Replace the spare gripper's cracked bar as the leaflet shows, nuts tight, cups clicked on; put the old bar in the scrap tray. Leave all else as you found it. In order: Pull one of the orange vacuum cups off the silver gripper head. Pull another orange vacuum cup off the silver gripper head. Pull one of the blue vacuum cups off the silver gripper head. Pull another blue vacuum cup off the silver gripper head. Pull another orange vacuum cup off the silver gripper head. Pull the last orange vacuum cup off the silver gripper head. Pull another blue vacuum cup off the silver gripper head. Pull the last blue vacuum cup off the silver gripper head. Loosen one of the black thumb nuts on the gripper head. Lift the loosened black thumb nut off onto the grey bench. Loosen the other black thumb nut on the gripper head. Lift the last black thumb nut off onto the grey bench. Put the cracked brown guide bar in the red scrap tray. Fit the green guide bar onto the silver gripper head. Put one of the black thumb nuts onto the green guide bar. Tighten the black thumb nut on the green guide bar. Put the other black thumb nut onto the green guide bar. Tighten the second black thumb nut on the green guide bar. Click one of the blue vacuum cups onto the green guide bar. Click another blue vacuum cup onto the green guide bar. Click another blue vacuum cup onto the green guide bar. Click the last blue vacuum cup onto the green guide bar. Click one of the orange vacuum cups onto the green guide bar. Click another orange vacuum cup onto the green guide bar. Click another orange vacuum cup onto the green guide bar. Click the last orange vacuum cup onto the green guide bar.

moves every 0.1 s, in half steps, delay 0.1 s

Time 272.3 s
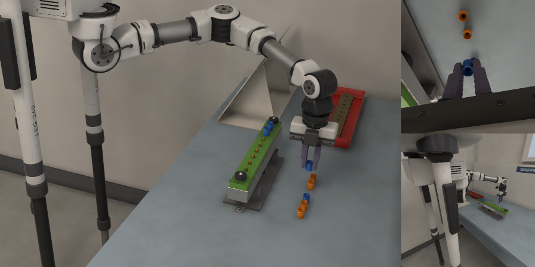C528 R573678534501600500593499464017e517604604

R409452535e457466568
R400476539
R402494538
R407502535
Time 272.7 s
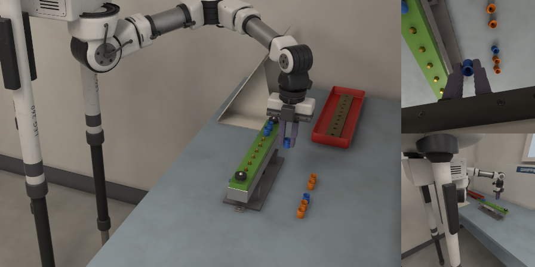C528 R557666540501600500593499464017e509596616

R428510527
R453522518
R477526509
hold
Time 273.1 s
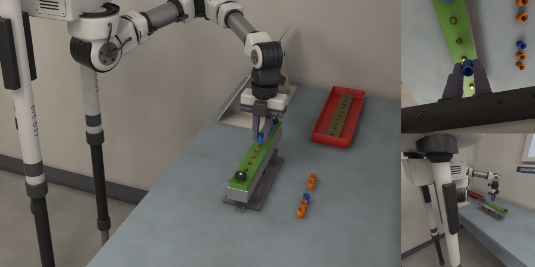C528 R542668546500600500593500464017e502594626

R498504500
hold
hold
R502510500
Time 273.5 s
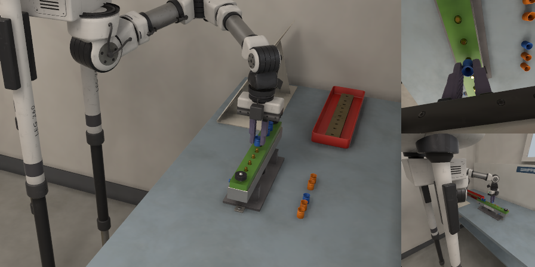C528 R541670546500600500593500464017e501595626

R504518499
R504522499
R502520500
R500524500
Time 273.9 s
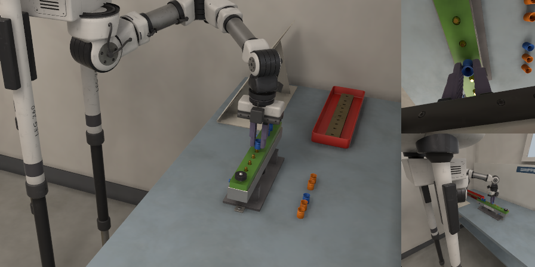C528 R541672546500600500593500464017e502597626

R500532500
R500536500
R500536500
R500520498
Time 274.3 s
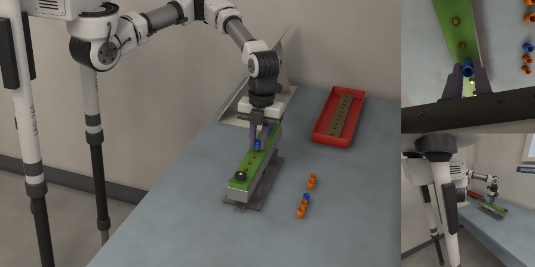C528 R541674547501600500593499464017e502597626

R502500502
R502496502
hold
hold
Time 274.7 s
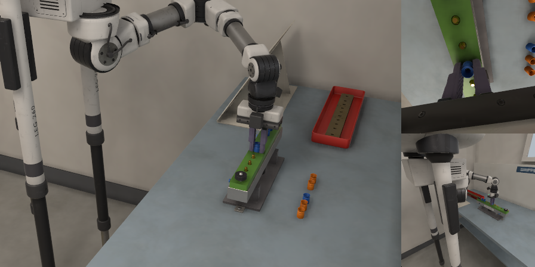C528 R541676546500600500593500464017e503598626

R500500500500500500500
hold
hold
hold
R500500500500500500517
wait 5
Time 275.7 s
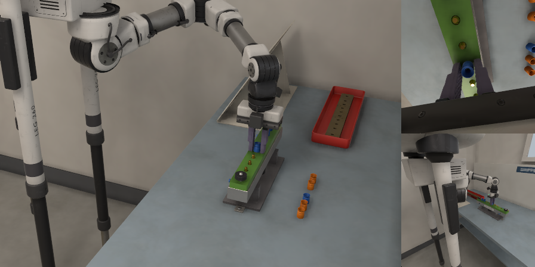C528 R541676546500600500593500464028e503598626

R502490500
R504468499
R517450493
R544454475
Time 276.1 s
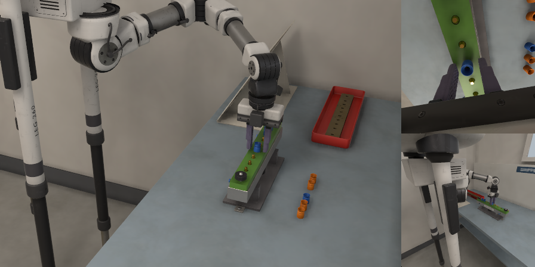C528 R541673546500600500593500464034e502597626

R569470456
R584488442
R586504440
R586520442
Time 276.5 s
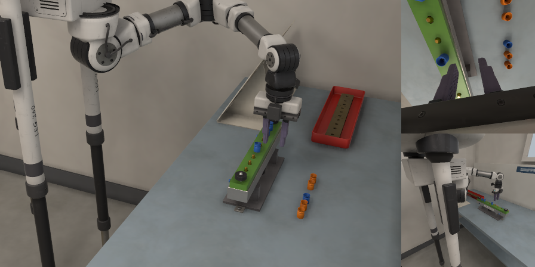C528 R553666539499600500593501464034e509595616

R579540447
R569564456
R551582467
R533588479
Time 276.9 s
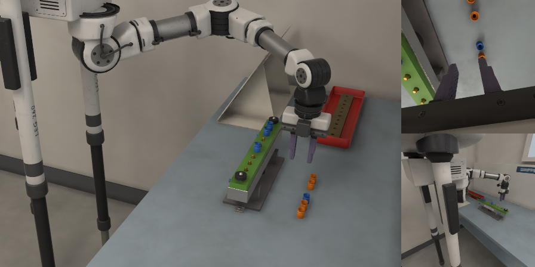C528 R568673528499600500593501464034e518602601

R518584490
R507576496
R502556500500500498500
R500530500
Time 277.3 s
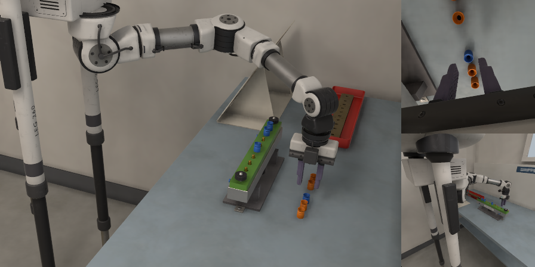C528 R573690525499600500593501464034e521611595

hold
R500500500
hold
R500502500
R500512500
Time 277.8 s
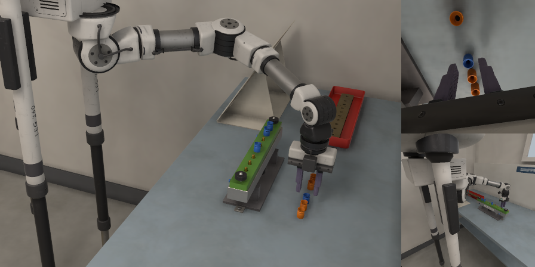C528 R573694525500600500593500464034e521613595

R500528500
R500536500
R500534500
R500520500
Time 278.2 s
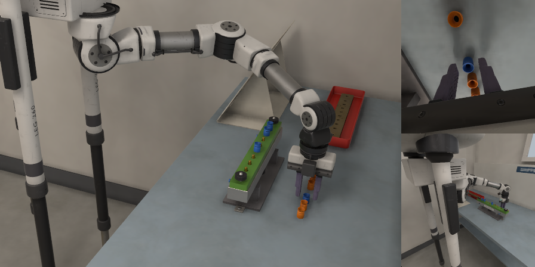C528 R573698525500600500593500464034e521616595

hold
hold
hold
R500500500500500500466
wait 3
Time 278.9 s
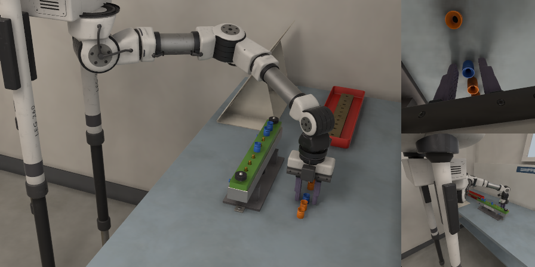C528 R573701525500600500593500464034e521617594

hold
hold
R500490500
R500466500
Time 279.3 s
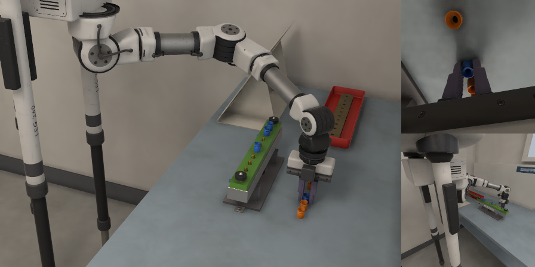C528 R573701525500600500593500464017e521617594

R500436500
R496410501
R489398504
R473394509
